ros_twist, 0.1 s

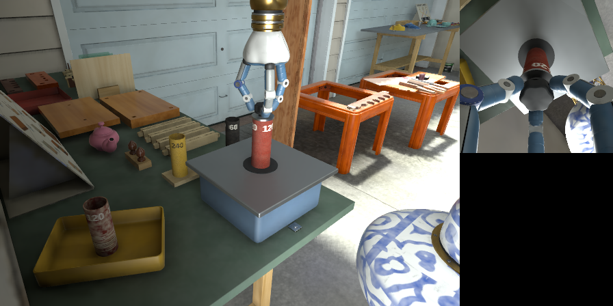R 476 104 142, 0 0 -100, -89 -46 0, 34, tips 0 -25 147, 22 13 147, -23 12 147. Camera 39 538 357, 69 -55 -47, -62 -78 0

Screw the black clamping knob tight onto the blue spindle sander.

twist: {linear: {x: 0.001, y: 0.002, z: 0.006}, angular: {x: 0.00, y: 0.00, z: 1.59}}
gripper: {position: 0.038}
thumb: {thumb_x: 0.000, thumb_y: 0.000, thumb_z: 0.000}
index: {index_x: 0.000, index_y: 0.000, index_z: 0.000}
middle: {middle_x: -0.018, middle_y: 0.014, middle_z: 0.004}
